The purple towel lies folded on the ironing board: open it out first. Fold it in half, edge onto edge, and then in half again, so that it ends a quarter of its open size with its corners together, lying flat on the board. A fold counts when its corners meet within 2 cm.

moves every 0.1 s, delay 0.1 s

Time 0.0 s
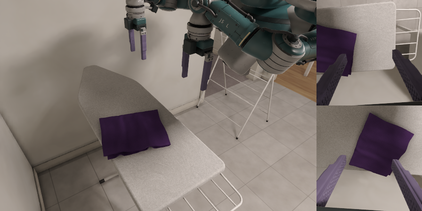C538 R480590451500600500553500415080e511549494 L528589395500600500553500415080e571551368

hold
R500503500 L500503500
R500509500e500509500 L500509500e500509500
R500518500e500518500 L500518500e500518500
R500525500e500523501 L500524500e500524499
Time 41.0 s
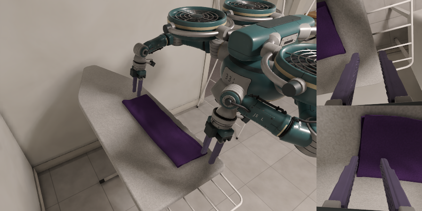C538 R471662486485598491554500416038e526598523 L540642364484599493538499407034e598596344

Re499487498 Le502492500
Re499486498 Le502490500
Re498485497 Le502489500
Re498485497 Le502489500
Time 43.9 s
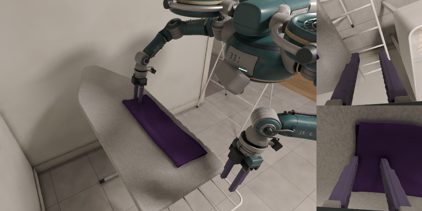C538 R472673486485598491554500416038e522586517 L551643341480598494530500405034e618584339

R500502500500500500490
R500501500500500500490
R501501500500500500490
R501502500500500500490
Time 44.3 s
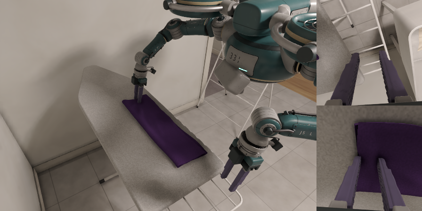C538 R472673486485598491554500416029e522586517 L551643341480598494530500405034e619584339

R501502501500500500490
R501501501501500500490
R501501501501500500490
R500502501500500500492
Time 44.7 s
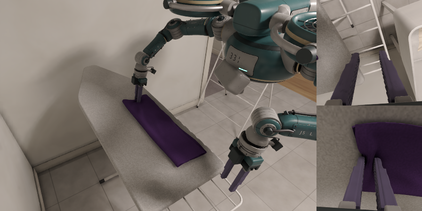C538 R472673485485598491554500416012e522586517 L551643341480598494530500405034e619584339

R500502501500500500495
R500501502501500500495
hold
hold
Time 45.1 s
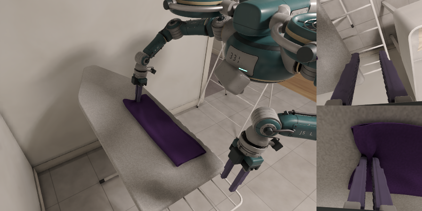C538 R472673485485598491554500416008e522586517 L551643341480598494530500405034e619584339

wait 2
R503493498
R506484493
R509475486500500499500
R511470481500500498500
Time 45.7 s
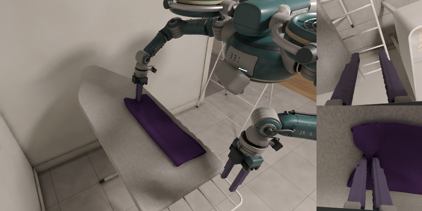C538 R473670484485598491554501416008e523585518 L551643341480598494530500405034e619584339

R516467475501500498500
R519468471501500498500
R523470465501500497500
R526475460502500497500
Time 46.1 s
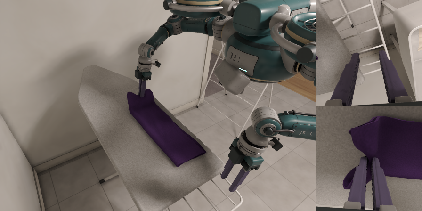C538 R479656474486599492554501416008e523581519 L551643341480598494530500405034e619584339

R528481457502500497500
R529486455501500496500
R530490453501500496500 L500500500500501500500
R531496453502500497500
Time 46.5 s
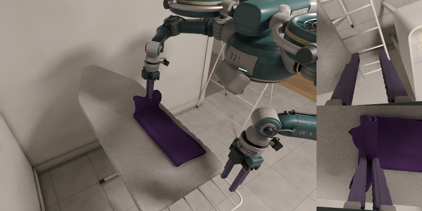C538 R491647456491599495554501416008e517582510 L551643341480598494530500405034e619584339

R531504453502500497500
R529512455501500497500
R529518456501500497500
R529521456501500497500
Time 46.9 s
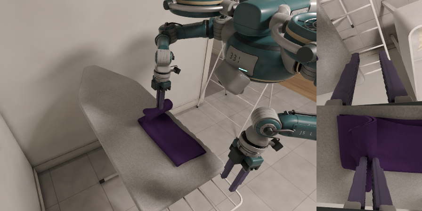C538 R503649436495600498554501416008e512585493 L551643341480598494529500404034e619584339

R527523458501500497500
R525523461
R524523463500500499500
R523522465500500499500
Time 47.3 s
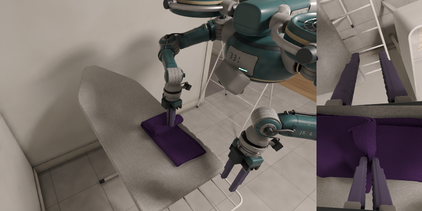C538 R514658418499600500554501416008e513592473 L551643341480598494529500404034e619584339

R521518468
R518514471
R516511474
R513508479
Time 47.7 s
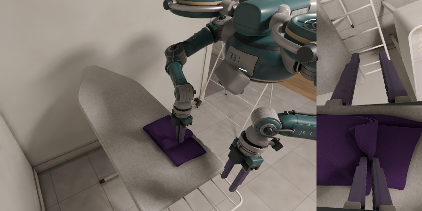C538 R523666404500600501554501416008e520596458 L551643341480598494529500404034e619584339

R508504488
R503501495
hold
hold
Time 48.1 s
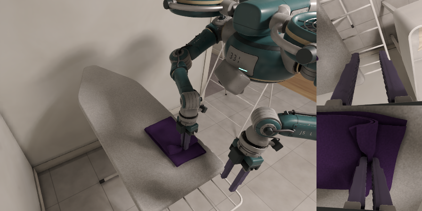C538 R527668399499600501554501416008e523597453 L551643341480598494529500404034e619584339

R502500496
R504500493
R506500491
R505500491
